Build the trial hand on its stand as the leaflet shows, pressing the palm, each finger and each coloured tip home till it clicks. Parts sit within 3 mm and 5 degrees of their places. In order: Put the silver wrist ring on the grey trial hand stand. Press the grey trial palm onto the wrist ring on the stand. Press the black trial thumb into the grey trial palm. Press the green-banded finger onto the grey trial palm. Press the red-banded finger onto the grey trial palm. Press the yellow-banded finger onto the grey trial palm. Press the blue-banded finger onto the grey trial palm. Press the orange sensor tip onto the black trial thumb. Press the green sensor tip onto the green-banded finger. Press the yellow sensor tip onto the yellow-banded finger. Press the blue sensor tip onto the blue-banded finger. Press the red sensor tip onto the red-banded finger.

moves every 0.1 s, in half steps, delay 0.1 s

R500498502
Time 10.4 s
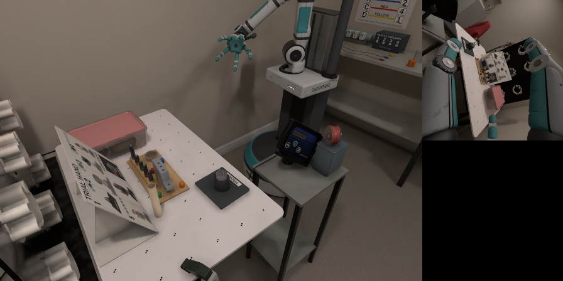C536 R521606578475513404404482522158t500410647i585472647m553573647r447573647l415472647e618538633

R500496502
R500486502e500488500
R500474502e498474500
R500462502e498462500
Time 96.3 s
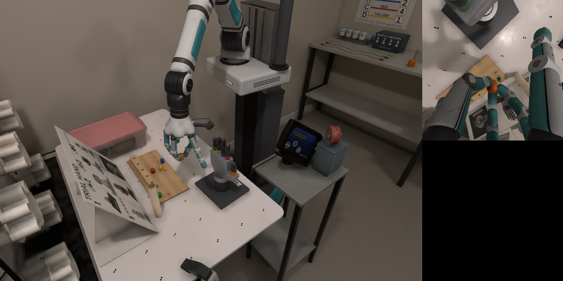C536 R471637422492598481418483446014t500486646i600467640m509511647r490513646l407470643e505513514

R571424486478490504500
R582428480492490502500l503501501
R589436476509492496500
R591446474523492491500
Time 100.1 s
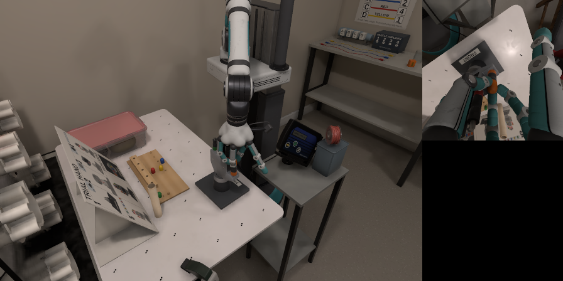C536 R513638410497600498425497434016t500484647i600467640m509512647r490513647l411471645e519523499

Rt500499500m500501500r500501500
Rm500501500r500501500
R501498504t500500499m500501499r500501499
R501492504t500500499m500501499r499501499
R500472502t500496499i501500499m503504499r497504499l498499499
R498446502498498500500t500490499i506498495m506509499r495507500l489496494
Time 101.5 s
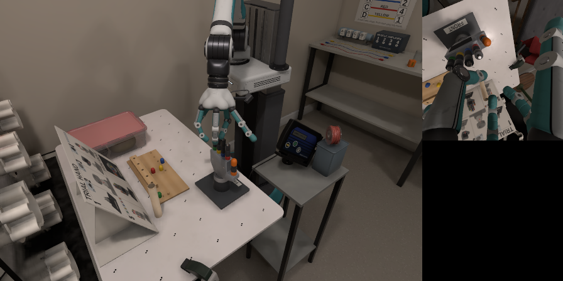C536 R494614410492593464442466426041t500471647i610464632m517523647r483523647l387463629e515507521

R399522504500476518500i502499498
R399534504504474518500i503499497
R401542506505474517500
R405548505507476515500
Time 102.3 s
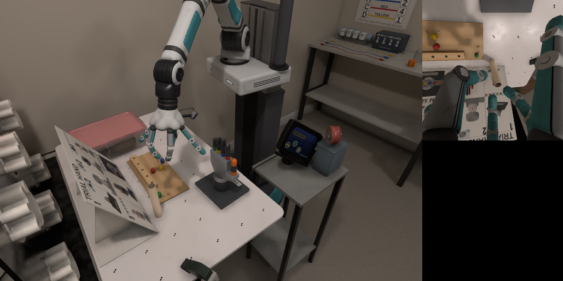C536 R456632411491597477477476406041t500471647i611464631m517523647r483523647l388464630e497521507

R451550502533486489500
R455562499531486490500
R467580500521490492500
R482596504511494496500
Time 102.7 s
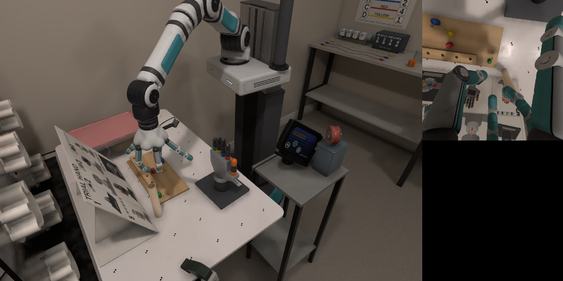C536 R446647411500600498485498401041t500471647i611464631m517523647r483523647l388464630e488540495

R495600503504496499500
R498598502
R500578502
R501554504
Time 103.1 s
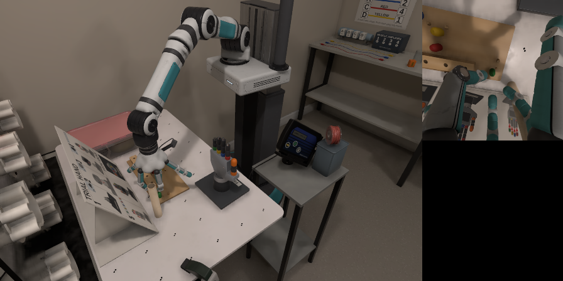C536 R446667411500600501487501401041t500471647i611464631m517523647r483523647l388464630e485553490

R500526502
hold
hold
hold
R501504504t500502500i501500499m498498500r501498500
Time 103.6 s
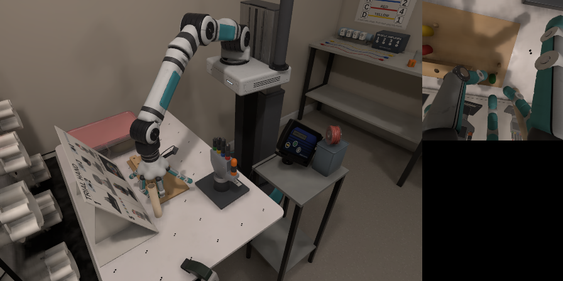C536 R445671411500600500487500401041t500471647i611464631m517523647r483523647l388464630e485555490

R501512504498500500500t500505500m497496500r503496500
R500522502t500505500m497495500r503496500
R500524502t500505500i502499498m497495500r503496500
R501520504t500505500m496495500r503496500
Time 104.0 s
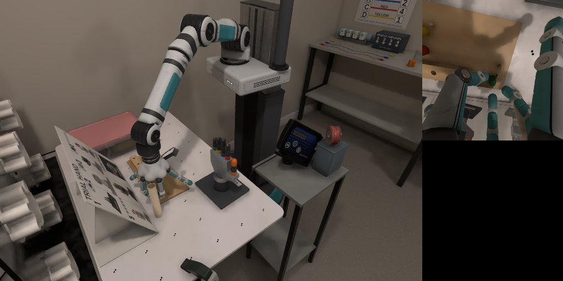C536 R445675411500600500487500401032t500476647i610464632m514519647r486520647l388464630e484557489

R501512504t500505500m496495500r503496500
Rt500505500m496495500r503495500
R502500502t500505500m496495500r504495500
Rt500505500m496495500r504495500
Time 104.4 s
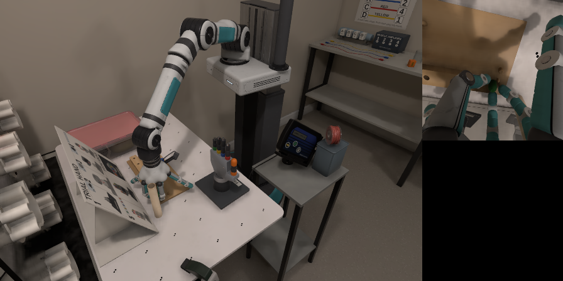C536 R445677412500600500487500401020t500482647i612463630m510514647r489515647l388464630e484559488

Rt500505500m496495499r504495499
Rt500505500m496494499r504495499
Rt500504498m497496498r503497498
Rt500510494i499501501m494492494r506492495l501500501
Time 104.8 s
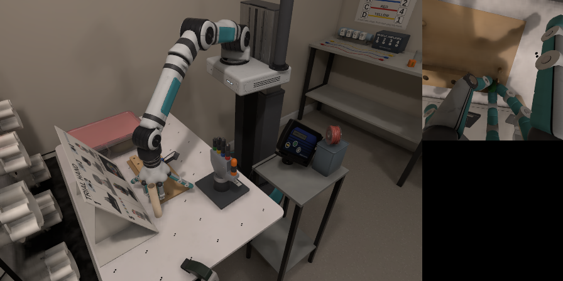C536 R446677411500600499487499401012t500485648i612463630m508511648r491512648l388464630e484559488

Rt500516489i495502504m491487490r509488491l505501504
R500494502t500517488i493503506m490487489r510487490l507502506
R500476502t500516489i493502506l507502506
R501452504t500516490i496501503l506502505
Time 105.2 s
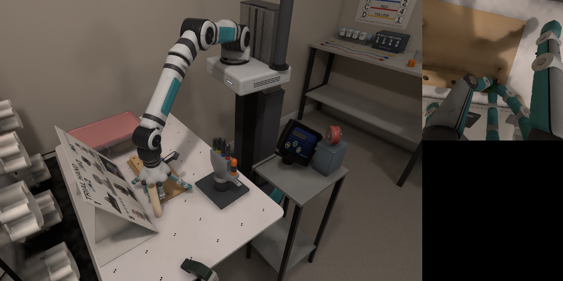C536 R446677411500600500487500401010t500487646i604467637m507509647r492511647l393465634e484558489

R501422504i498500501m490488491r509488491l506502505
R500400502i498500501
R500390502i498501502
R503390504500502500500i496502503
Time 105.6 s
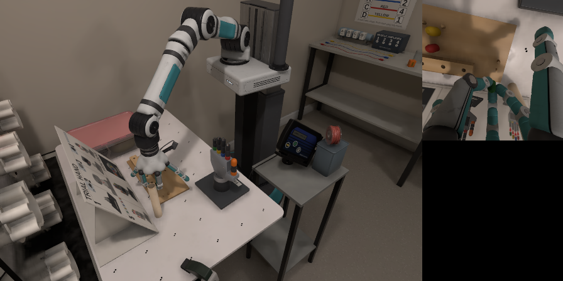C536 R446660411500600499487499401010t500487646i600467640m507509647r492511647l399467639e486546493

R516396509495510503500
R531406514485518505500i498501501
R542422518479522506500
R549440521475524507500
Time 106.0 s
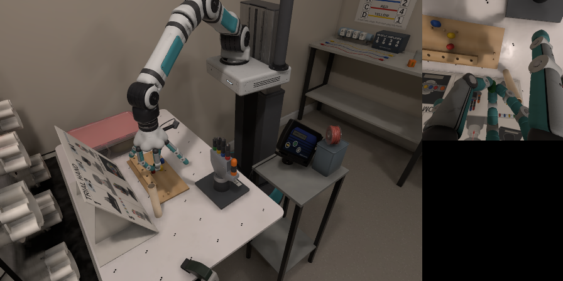C536 R450639413496600492478491403010t500487646i597469642m507509647r492511647l400467640e493528502

R551452520475526505500i498500501
R551456522474526503500
R558456523477528498500i497501502
R562456524483530495500
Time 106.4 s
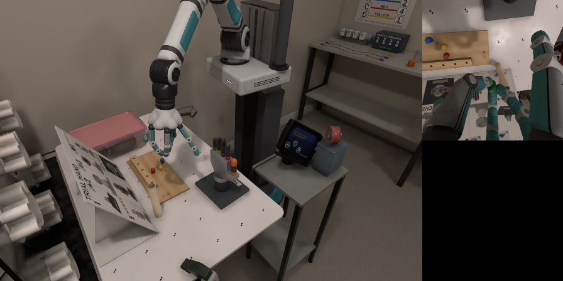C536 R461629416489596474461472412010t500487646i595469643m507509647r492511647l400467640e502513514

R566458525492532489500
R568462525499534486500
R566466524509532484500
R564470522517528482500
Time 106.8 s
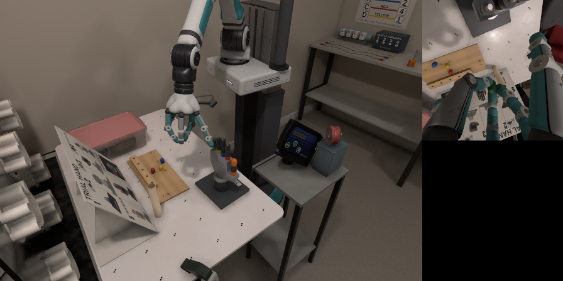C536 R475620421490596472439472426010t500487646i594470644m507509647r492511647l400467640e509507522

R561476520523526483500
R563482520526524487500
R567494521526524489500
R568506523523522491500
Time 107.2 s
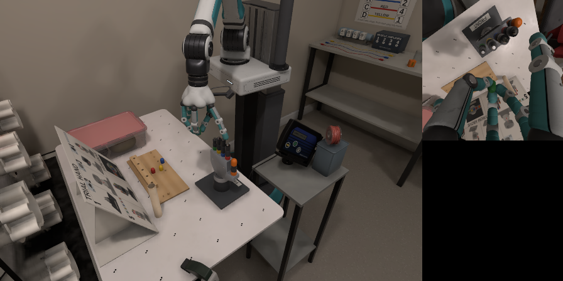C536 R489616426497599490423491437010t500487646i594470644m507509647r492511647l400467640e512507520

R549524519515516495500
R527534511507510496500
R509524506504506497500
R503508504
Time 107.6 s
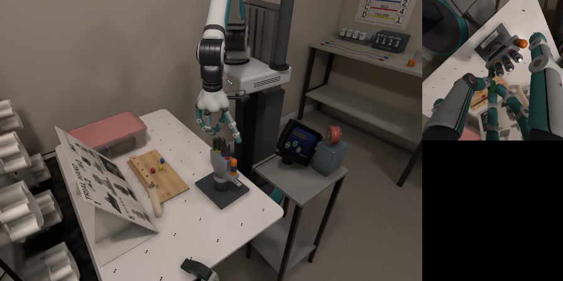C536 R498622429500600500416500445010t500487646i594470644m507509647r492511647l400467640e514509517

hold
hold
R500500502
R500504502498500500500
R500506502
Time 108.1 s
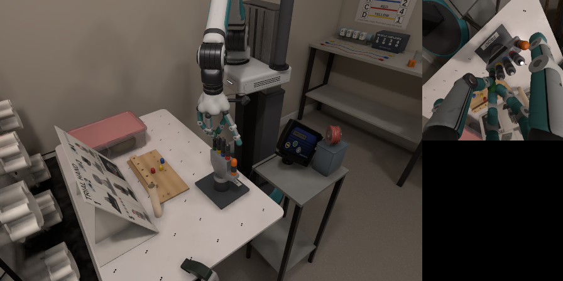C536 R498623429500600500416500446010t500487646i594470644m507509647r492511647l400467640e514510516

R500506502i500500499m490489491r509487490
R500508502
R501508504
Ri497501501
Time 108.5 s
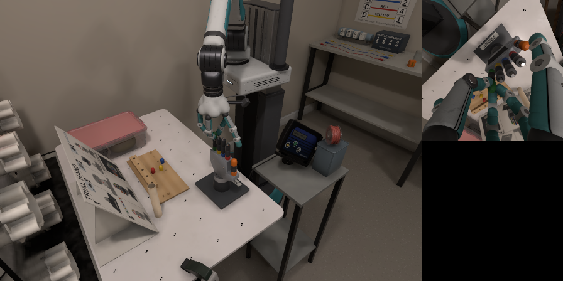C536 R498624429500600499416500446009t500487646i593470643m507509646r492510646l400467640e514510516

hold
R500502502
hold
hold
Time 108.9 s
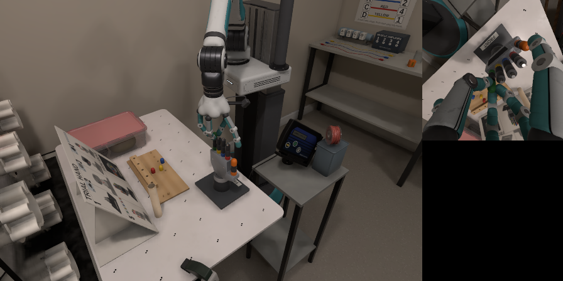C536 R498625429500600499416500446009t500487646i591471644m507509646r492510646l400467640e514510516

R501508504
R501512504
R501516504500500502500
R500520502
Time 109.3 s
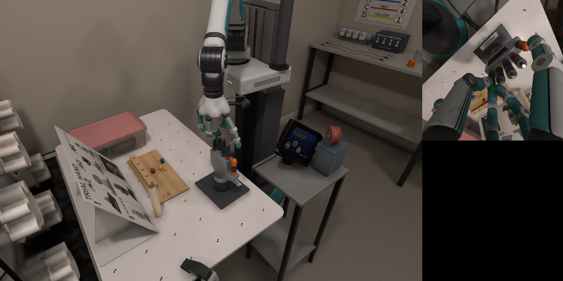C536 R498625429500600499416499446009t500487646i590471644m507509646r492510646l400467640e514510515

hold
hold
R499502504
R499496504
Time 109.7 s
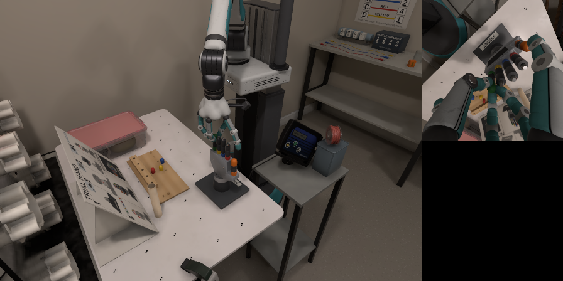C536 R498626428499600499416499446009t500487646i590471644m506509646r491510646l400467640e514511515

hold
Ri499500501m491490492r511488491
R501496504
hold
Rt500512493m493492494r508490493
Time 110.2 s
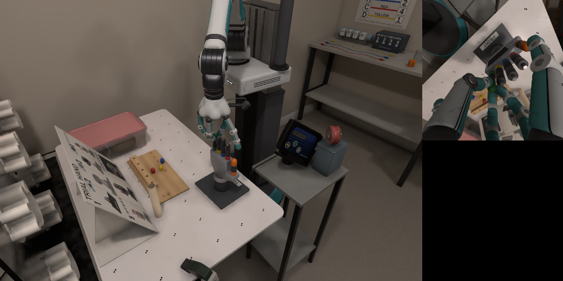C536 R498626429499600499416499446011t500486646i590471645m507510647r491511646l400467640e514510515

R500498502t500504498m497497498r503497498
Rt500499500i501500500m500500499r499500500
Rm500501500
Rt500499500m500501500r500501500
R501496504m500501500r500501500
R501492504t500497499m502502499r499503499
R499470504t500493499i507498496m506507499r496506499l496499497
R496450503498500500500t500489500i514495491m507510500r494508500l493498495
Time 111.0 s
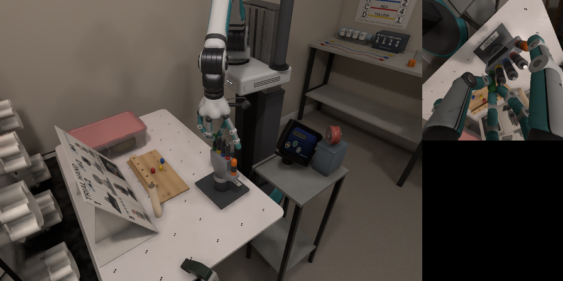C536 R498625429499600500416499446016t500483646i591471645m509512646r490513646l400467640e514510516

R480450510494500501500t500489501i515495490m508511501r493509501l490497492
R459466518486500503500t500493501i514495489l491497493
R440494526477502507500i510497492l494498494
R431520530469502510500i507498494r499502500
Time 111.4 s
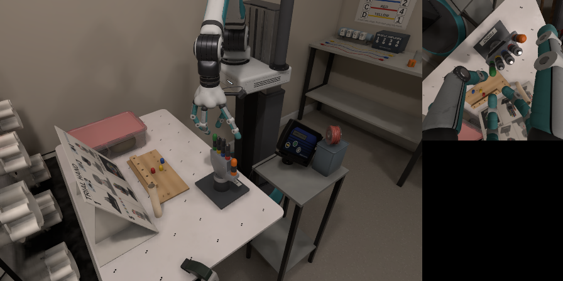C536 R492617431498600492416494446040t500472647i607465634m516523647r483522647l391464633e513505525

R427538531466502513500l496499496
R427546531466502513500i502499498l498499498
R423556532478504513500l498499498
R418564531490506510500l498499498
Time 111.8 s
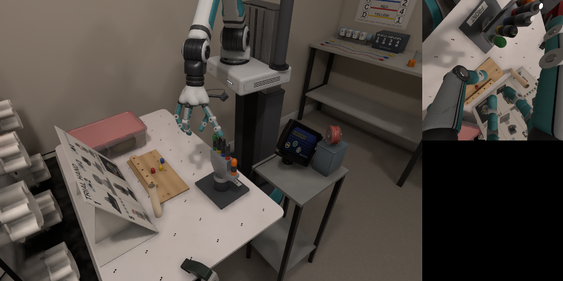C536 R475625436489595469417474451042t500471647i612464630m517524647r483523647l391465633e509503530

R420570528495504507500l496499496
R422574530501504504500l496499496
R426574527512504500500
R429574524521504494500
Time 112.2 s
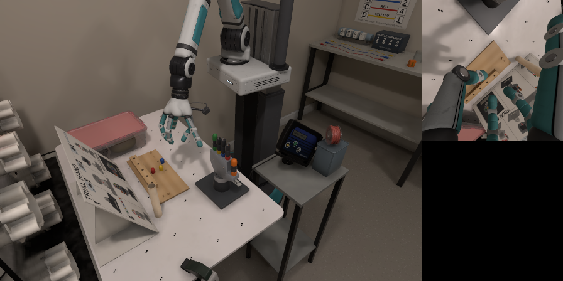C536 R458641442484594469416471454042t500471647i612463629m517524647r483523647l391465633e499509522

R439570520528504488500
R449566518531504484500
R454570515529502484500
R458578515525502485500
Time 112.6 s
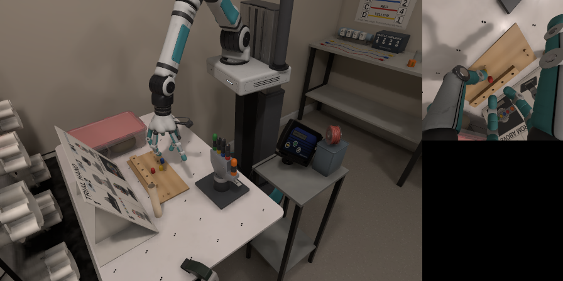C536 R446657446494599490413490452042t500471647i612463629m517524647r483523647l391465633e487523511

R475570509516502491500
R491554506507500496500
R501526504
hold
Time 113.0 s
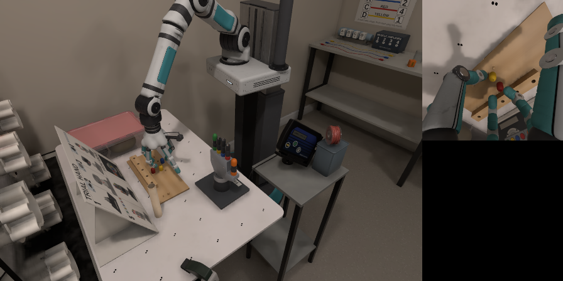C536 R441671448500600501412501452042t500471647i612463629m517524647r483523647l391465633e481533505

R500498502
hold
Rt500502500m499498500r501499500
R500504500t500505500m497496500r503496500
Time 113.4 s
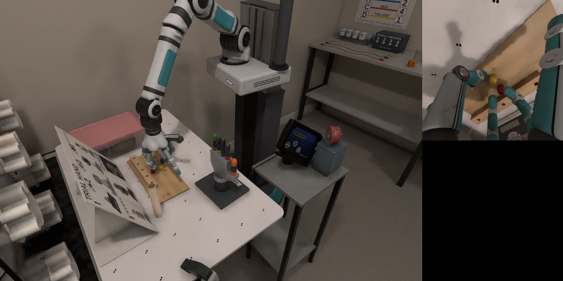C536 R441671448500600500412500452042t500471647i612463629m517524647r483523647l391465633e481533505

R500514500498502500500t500505500m497496500
R500522502t500505500m497496500r503496500
R500524502t500505500m497495500r503496500
R500520502t500505500m497496500r503496500
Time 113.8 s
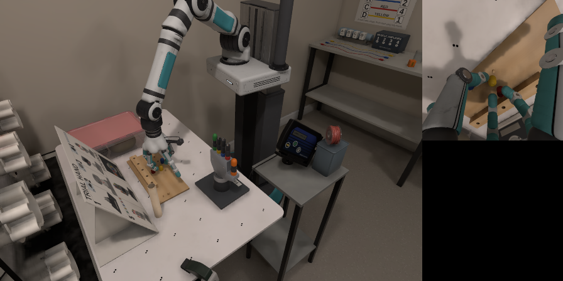C536 R441675448500600500412500453031t500477647i612463629m514520647r486519647l391465633e480536503

R502514502t500505500m497495500r503496500
Rt500505500m496495500r503495500
Rt500505500m496495500r503495500
Rt500505500m496495500r503495500
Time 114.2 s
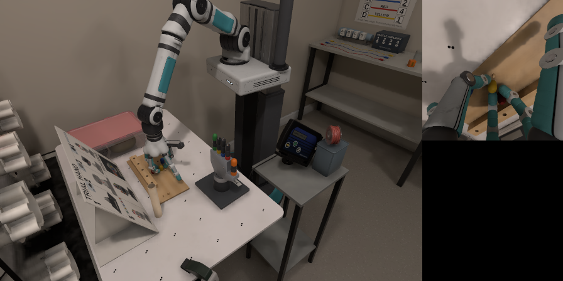C536 R441678448500600500412500453019t500483647i612463629m511514647r489515647l391465633e479537502

Rt500505500m496495500r504495500
Rt500501499m499498499r501499499
Rt500507496i498501501m496494496r505494496l497499497
Rt500514491i494502505m492490492r508490492l500500499
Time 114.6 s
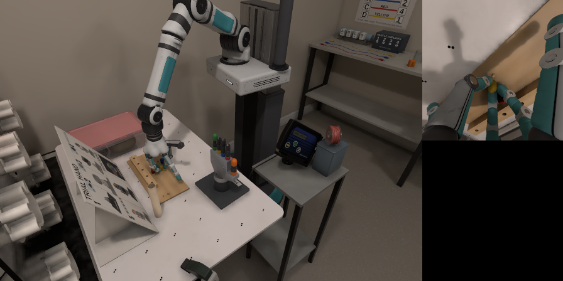C536 R441677448500600500412500453014t500485648i612463629m509511648r491512648l391465633e479537503

Rt500518489m490487490r510487490l503501503
R500494502t500514491i494502505m492490492r508489492l505502504
R500478502t500511493i494502505m493492494r506491494l505502504
R502456502i494502505
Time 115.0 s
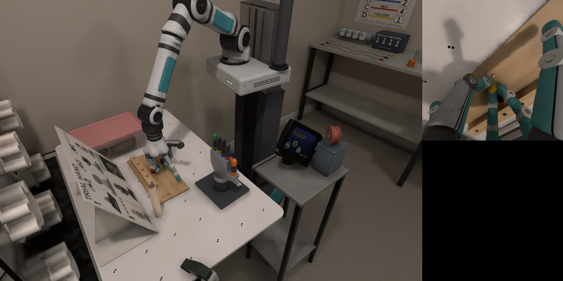C536 R441677448500600500412500453011t500487646i606466635m508510647r491512647l396466637e480536503

R510430500495500503500i494502504l505502503
R522414498487498507500i494502504l503501502
R533414493478498513500i494502504l503501502
R541424492473498518500i493502504l505501503
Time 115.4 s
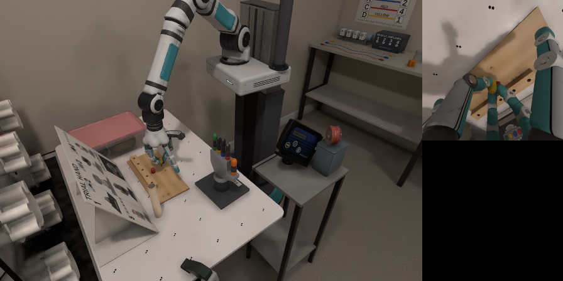C536 R444662446496600493412493452011t500487646i599468640m508510647r491512647l401468640e487523511

R547432489471498518500i493502504l504501502
R552432485470498514500
R560428482477498509500t500511494i496502502l502501501
R567424478486496503500i497501501l503501502
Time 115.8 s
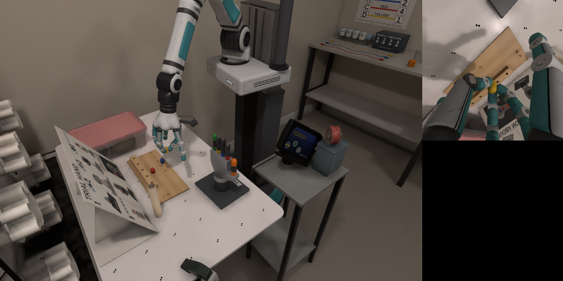C536 R454647443484595472415473455011t500487646i592470644m508511647r491512647l405469642e499510521

R573424475492496500500
R573426475495496497500t500513493m492491493r507489493l503501501
R575430475499496494500t500515491m491490492r508488492l501500500
R576432473502496491500t500516490m490488491r509487491
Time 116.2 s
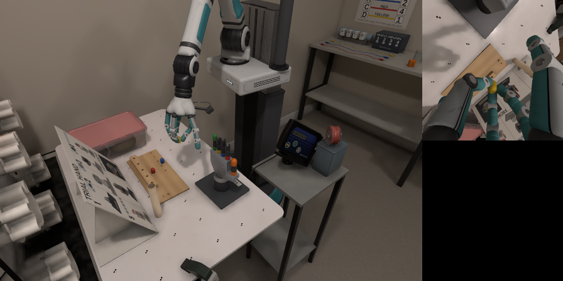C536 R469631437485593466416470454011t500487646i589471645m508510646r491511647l408470644e508504529

R576438473512496489500l502501501
R574442471522496487500
R570450472530496488500
R568460472532498487500
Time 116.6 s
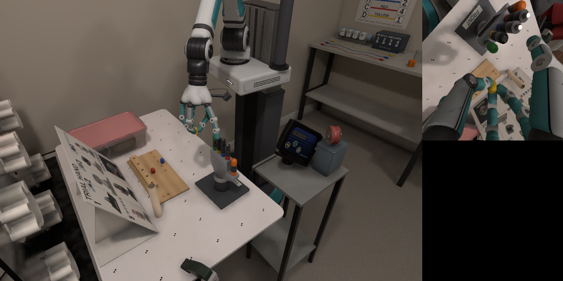C536 R486618430493597477416482449011t500487646i589471645m508510646r491511647l410471645e513504528

R568476474531498490500
R564490475527498493500
R546512485518500496500
R523528493508500498500
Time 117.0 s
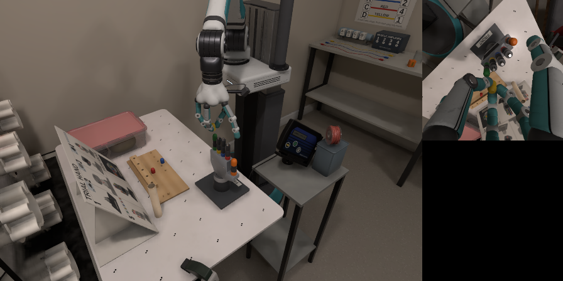C536 R500615425499600498416498446011t500487646i589471645m508510646r491511647l410471645e515509517

R506520501
R500506502
hold
hold
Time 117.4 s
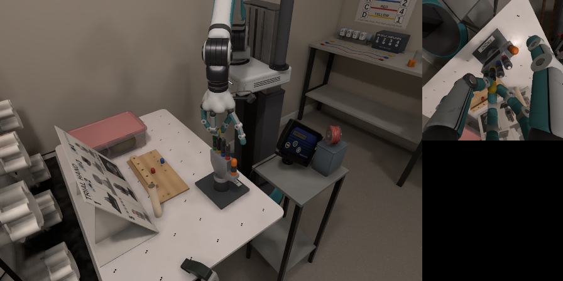C536 R501618425500600500416500446011t500487646i589471645m508510646r491511647l410471645e515510515

R502500502498500502500
R502504502
R503506504498500502500
R500506502498500502500
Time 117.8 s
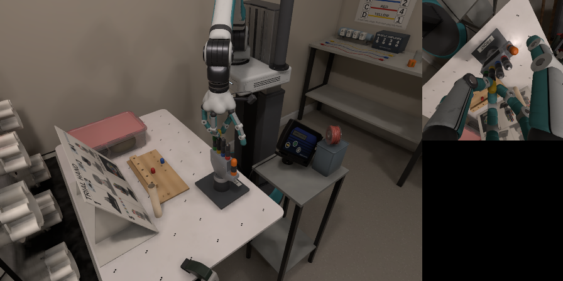C536 R502619424499600499416498446011t500487646i589471645m508510646r491511647l410471645e515510515

R500506502
R501508504
R501506504
hold
